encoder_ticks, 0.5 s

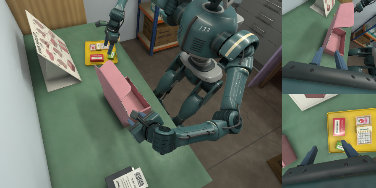R joints 116 78 -124 124 -107 70 -118, 415 -345 124, 31 -6 -95, -21 -98 -1, 78. L joints 65 38 -41 65 108 -96 -55, 557 201 214, -6 -78 -62, -97 -9 21, 38. Torso joints 376. Base. Camera 767 487 823, -38 -49 -79, -84 54 7
3365,2930,632,3463,833,2839,705,78,2784,2479,1587,2783,3272,961,1421,38,376,0,0,2048

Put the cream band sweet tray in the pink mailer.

3350,3070,647,3390,844,2847,530,83,2837,2458,1543,2774,3187,939,1338,32,376,0,0,2048
